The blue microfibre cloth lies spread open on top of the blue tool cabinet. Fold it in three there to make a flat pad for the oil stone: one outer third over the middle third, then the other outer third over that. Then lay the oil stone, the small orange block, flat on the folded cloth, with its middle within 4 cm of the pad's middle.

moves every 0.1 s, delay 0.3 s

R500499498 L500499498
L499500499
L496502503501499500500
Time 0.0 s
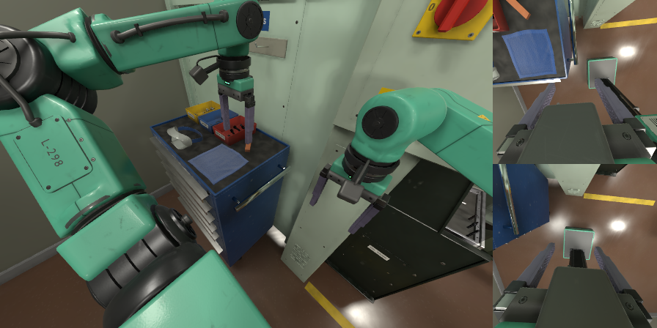C542 R548585297500600500567500426080e581542235 L493562344500600500567500426080e434516301

L492506508502497499500
L487510514503495498500
L482515520504493498500
L479522523504493498500
L479528524504493498500e488518502
L480533524505494498500e487522503
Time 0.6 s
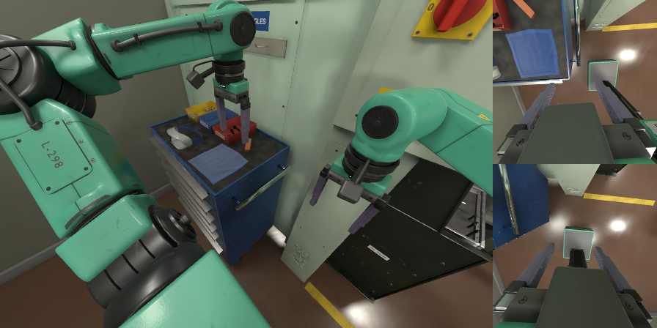C542 R548585297500600500567500426080e581542235 L488567351502600503573501431080e430520301

L482537523505496499500e488525505
L487540520505498500500e491525506
L493542516505499500500e493527507
L499541513505502500500e495526507
L505539509505504500500e498525508
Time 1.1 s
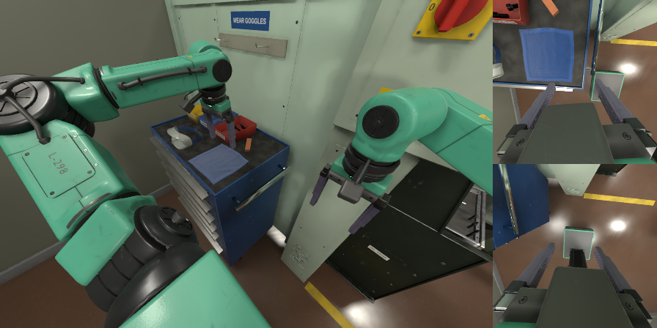C542 R548585297500600500567500426080e581542235 L479584363505599510578502438080e424532303

L510535506505505500500e500523508
L513530503505506500500e502519508
L514524501504506500500e503515507
L513518500504506500500e503513506
L510512499503505500500
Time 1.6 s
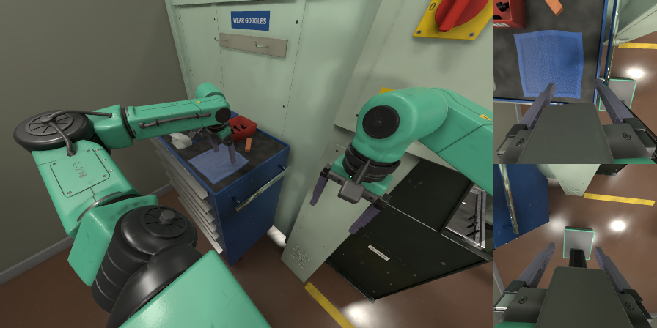C542 R548585297500600500567500426080e581542235 L481605370507598518575507434080e423545307

L506506499502503500500
L502503498
hold
hold
hold
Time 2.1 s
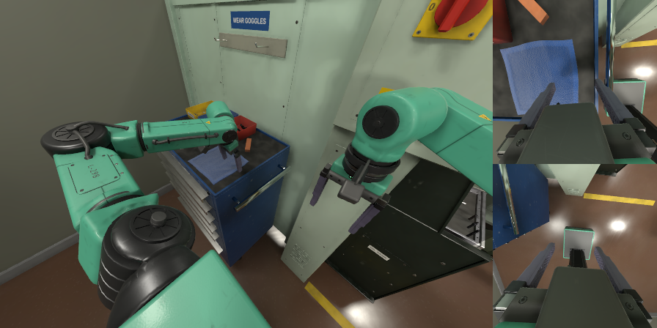C542 R548585297500600500567500426080e581542235 L486614370508597522569510428080e424548309

hold
L500498498
L499497497
hold
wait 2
L501503499500500500460
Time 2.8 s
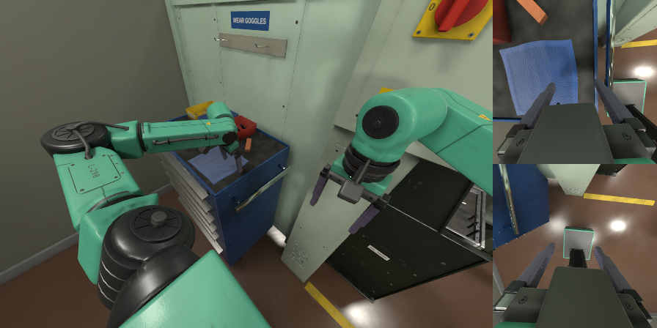C542 R548585297500600500567500426080e581542235 L486613370508597522569510428080e424548308

L501508499500500500460
L500513499500500500460
L500515500500500500475
L500516499
L500515499
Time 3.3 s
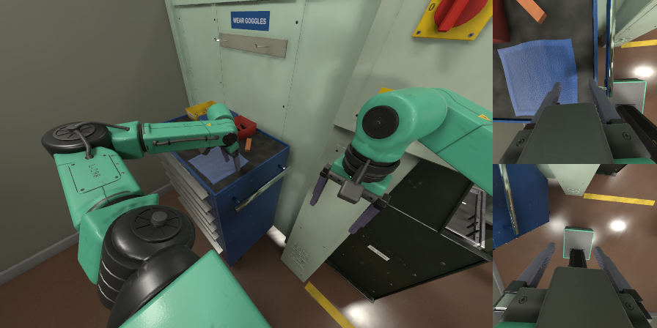C542 R548585297500600500567500426080e581542235 L486616370508597522569510428040e424549309

L500511499501499500500
L500508499
L500504499
L500502498
L500501498
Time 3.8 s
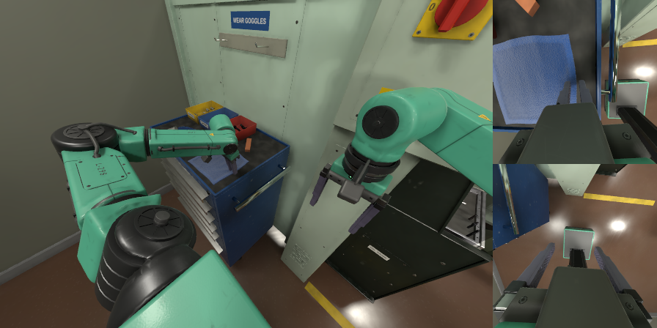C542 R548585297500600500567500426080e581542235 L486624370508597522570510429017e425550310

hold
hold
L500501499
L500502499
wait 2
L500503499
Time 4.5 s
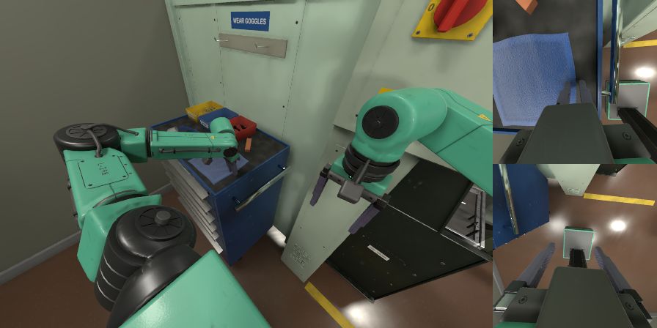C542 R548585297500600500567500426080e581542235 L486625371508597522570511429017e425550311

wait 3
L500503499499500500483
hold
hold
L499503498
L498498499
L496490501498500498500
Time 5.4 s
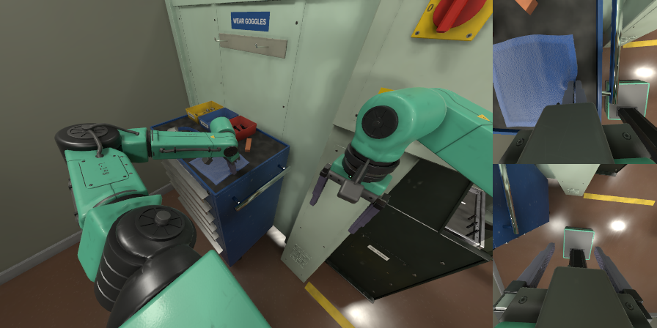C542 R548585297500600500567500426080e581542236 L486625371508597522570510429002e426550311

L493482506496500496500
L489477509495500495500
L486478512494500494500
L484482515494500494500
L482487517494500495500
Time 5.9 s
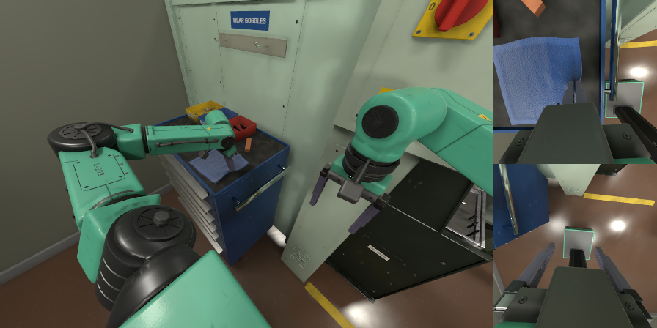C543 R548585297500600500567500426080e581542235 L483619373513598517570503429002e424549309

L480493519494500495500
L480500519495500494500
L481506518495499494500
L483511515495499495500
L487516511495500496500
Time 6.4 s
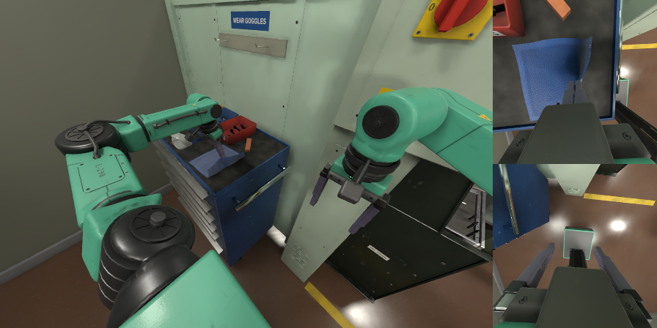C543 R548585297500600500567500426080e581542235 L472614385525597504569485429002e427551312

L492516506496500497500
L496513502498500497500
L498508499499500498500
L499503498
hold
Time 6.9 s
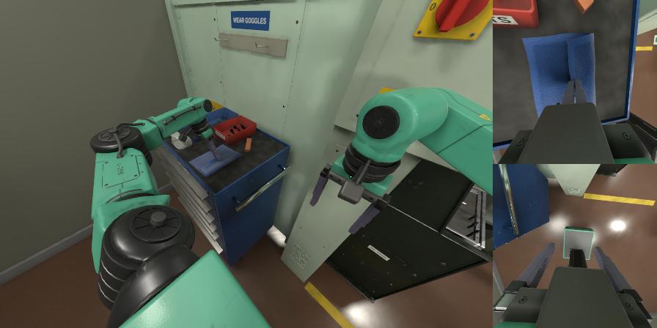C543 R548585296500600500567500426080e581542234 L467622389532595497568475431002e434556317

hold
hold
L500499499500500500514
L500499498
hold
hold
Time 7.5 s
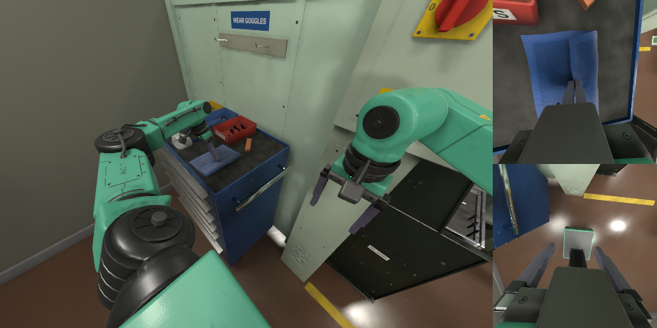C542 R548585296500600500567500426080e581542235 L467623390532595497568474431002e435557318

L500498499
L497492502502499499500
L492487506504499499500
L483488513507499499500
L475492519508499498500
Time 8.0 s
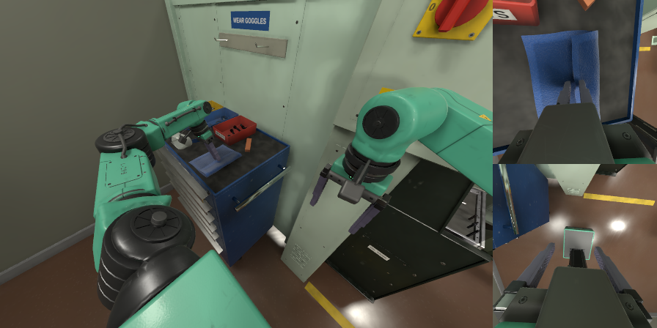C543 R548585296500600500567500426080e581542235 L466621391533594499568475431016e434556318

L473500520509499498500
L476507519509499498500
L483510513509499498500
L491511507509499499500
L496509503508499499500
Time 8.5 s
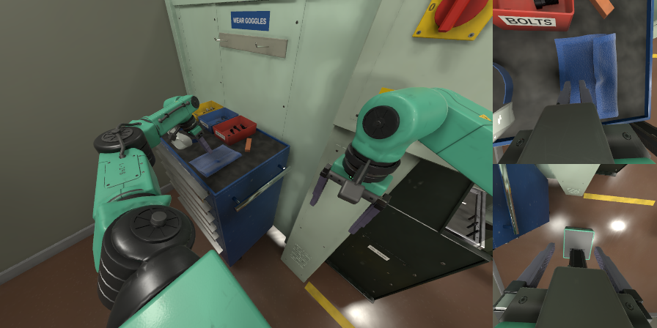C542 R548585296500600500567500426080e582542235 L455620400536592512568482429016e435557318

L498506501506499499500
L499503499
L500502499501500500500
hold
hold
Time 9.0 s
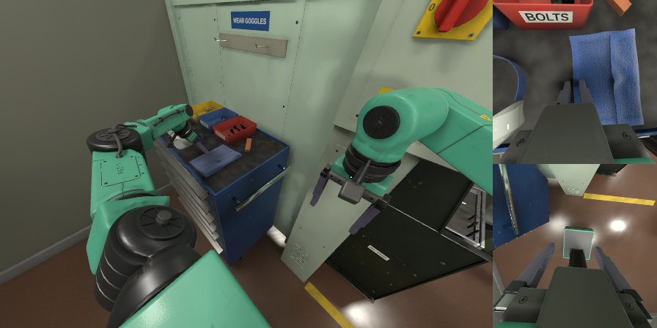C542 R548585297500600500567500426080e582542235 L452625404538590523569489428016e432555317

L500502499500500500484
hold
hold
hold
L500502499
L502494496501500502500
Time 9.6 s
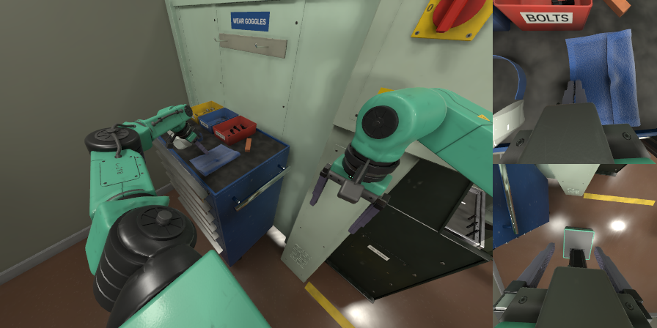C542 R548585297500600500567500426080e581542236 L452624404539589524569489429002e431555316

L505484493503500504500
L509476489504500504500
L514472483505500505500
L517475479506501505500e484483480
L520480478506501505500
L522487477506500505500
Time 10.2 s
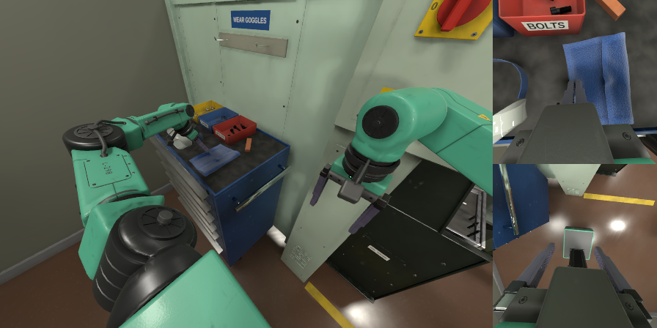C543 R548585296500600499567500426080e582542234 L456616399532590529570498428002e424547308

L523495476506500506500
L523502476506501505500
L522508476505501505500
L518513479505500505500
L514517484505500504500
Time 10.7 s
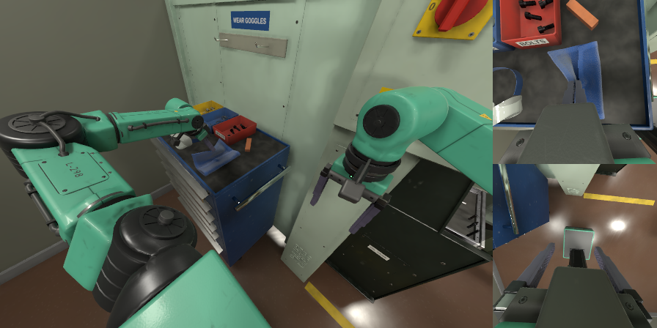C542 R548585297500600499567500426080e581542235 L466610389523589539569513429002e419538299

L509517489504500503500
L505513494503500502500
L502507497
L500502498
hold
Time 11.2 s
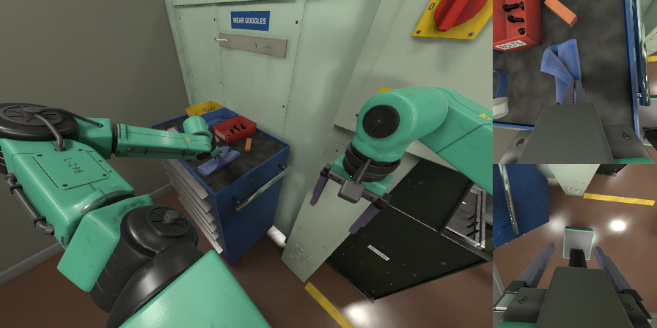C542 R548585297500600500567500426080e581542235 L474619380516587547567525430002e420537300

hold
hold
hold
hold
L500498499
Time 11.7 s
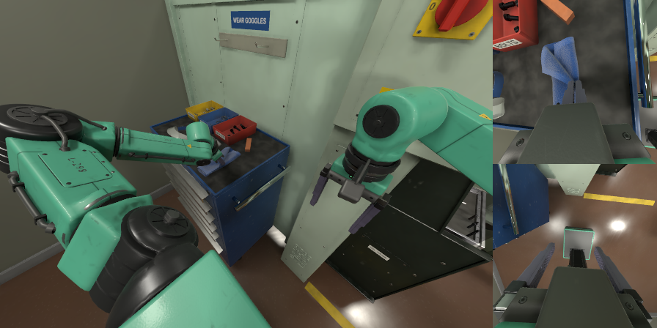C542 R548585297500600500567500426080e581542235 L474620380516587547567525430002e420537300

L498493499
L496487501499500499500
L493482504497500497500
L490481509496500496500
L485483514495500496500
L481487518494500495500
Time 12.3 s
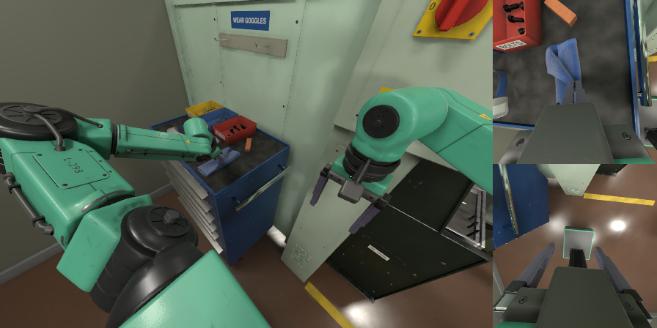C542 R548585297500600500567500426080e581542235 L471614382519588544568521430002e419535299

L479494520494500494500
L479500521494500494500
L480507520494500495500
L482513518495500495500
L483519515495500495500
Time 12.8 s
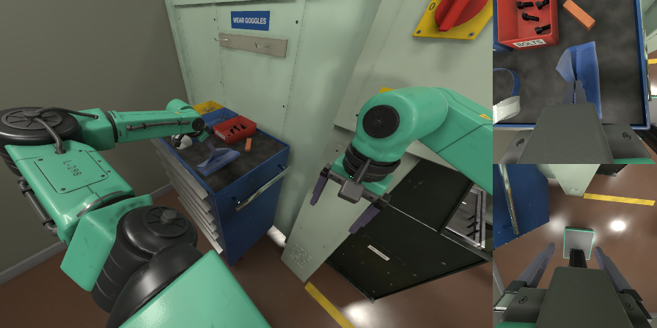C542 R548585297500600500567500426080e581542235 L462611392527590535569507428002e421540302

L485522513495500495500
L490520509495500496500
L493516504496499497500
L496508501
L499501499500500500500
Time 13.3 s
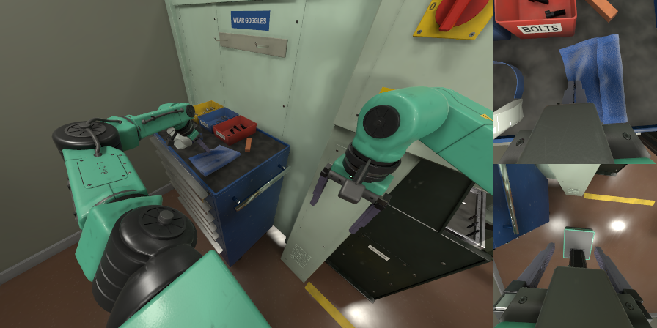C543 R548585296500600500567500426080e582542235 L455621400537590525568492427002e427551312

hold
hold
hold
L500499498500500500514
L500499498
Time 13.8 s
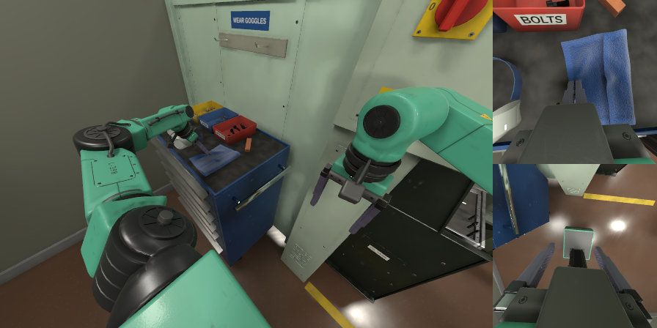C542 R548585296500600500567500426080e582542235 L454623401538590524569490428002e429553314

hold
hold
L500498498
L500490499
L500481499
L500478498
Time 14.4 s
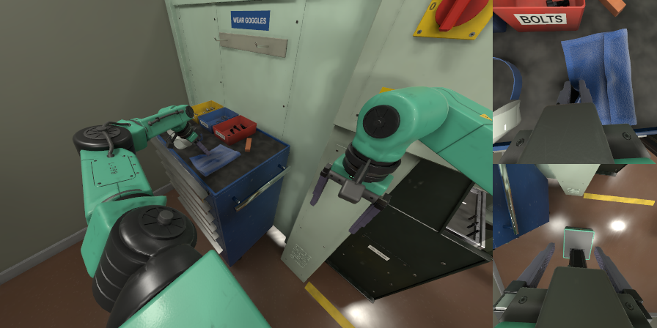C542 R548585296500600500567500426080e582542235 L454623401538590524569490428016e429553314

L499481498
L500488498
hold
hold
hold
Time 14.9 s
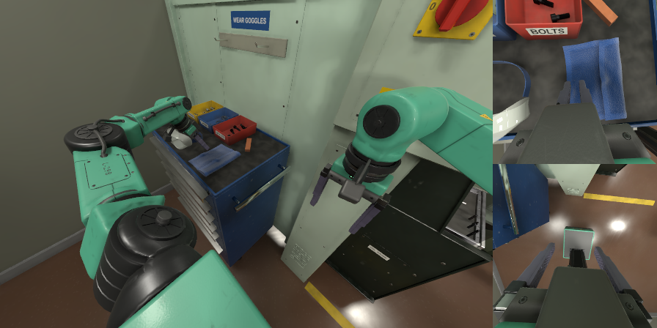C542 R548585296500600500567500426080e582542235 L453615401537590524569490428016e428551313

L498502503499500502500
L497507507498500504500
L498514508497500506500
L499518507497500507500
L499517503497500508500
L500512499497500508500
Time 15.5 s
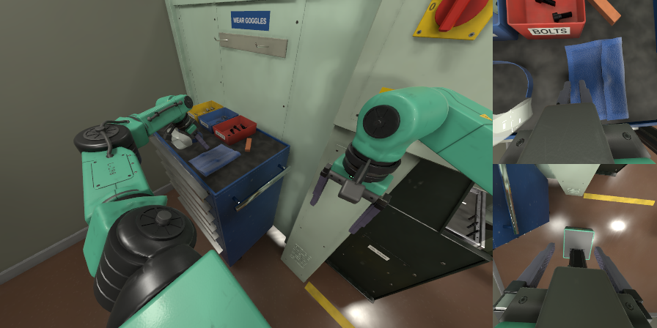C542 R548585297500600500567500426080e582542235 L453618404533592521569492428016e433555317

L500507498497499507500
L500504497498499505500
L500502497499500503500
L499501498
hold
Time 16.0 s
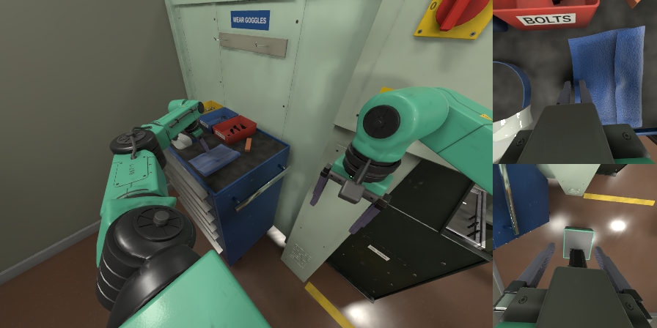C542 R548585296500600500567500426080e581542235 L452625405522596515570496429016e440560321

hold
L500501498500500500484
hold
hold
hold
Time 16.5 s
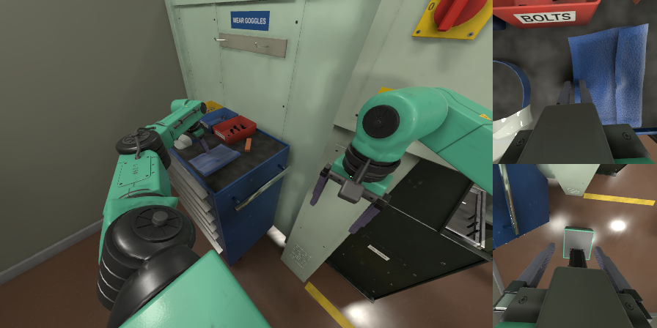C542 R548585297500600500567500426080e581542235 L452625406520597515570496429016e441560322

L501500499
L503492497501500501500
L506482494503500503500
L510475488504500504500
L514472483504500503500
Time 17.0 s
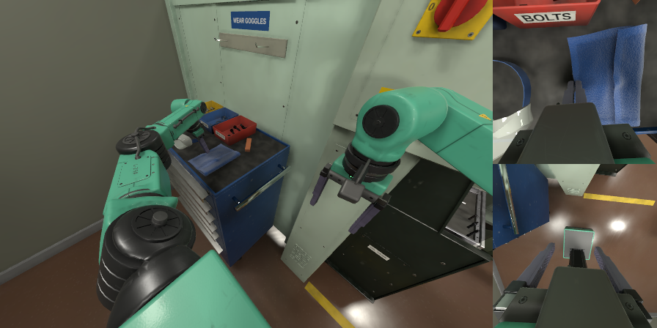C543 R548585297500600499567500426080e581542235 L453622405518597516570498429002e440560321

L517475478504500504500
L520480477505501504500
L522488476505501504500
L523495475504500504500
L523503475504500504500
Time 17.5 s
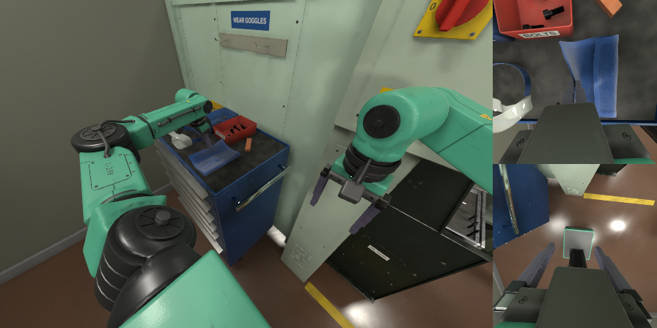C542 R548585296500600500567500426080e582542235 L462610396510596525570511429002e428550313

L522509476504500504500e495499495
L518515480504500504500
L514517486504500503500
L508518491503500503500
L503514495502500502500
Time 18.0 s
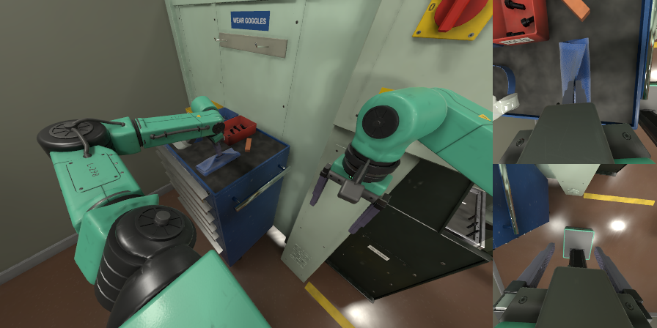C542 R548586297500600500567500426080e581542235 L473615384502595532568522431002e424547308

L501507497
hold
hold
hold
L500499499501500500538
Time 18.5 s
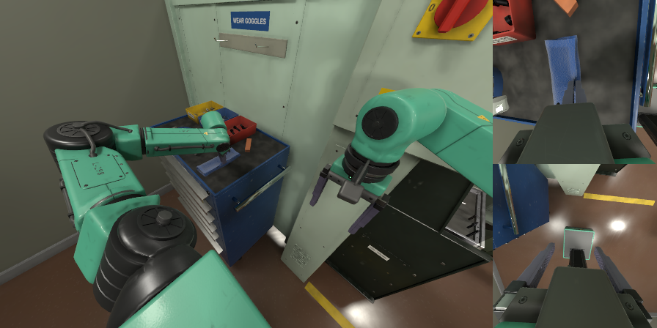C542 R548586297500600500567500426080e581542235 L475621383500594535568525431002e424548309

L500499499
hold
hold
L500497499
L502491500500499500500
L506484502500496498500
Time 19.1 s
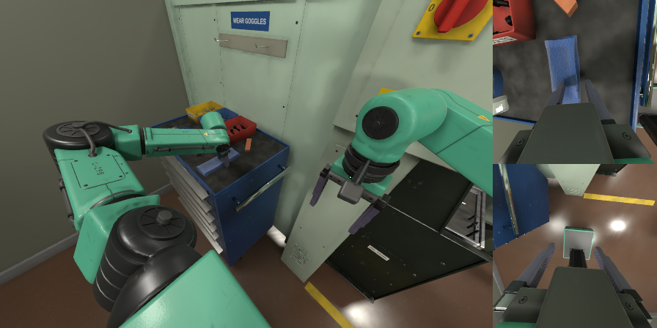C542 R548586297500600500567500426080e581542235 L475621383500594535568526431040e424548309

L513480510501491496500
L520480518501487494500
L523485524501486493500
L524491527501486493500
L523495528502486493500
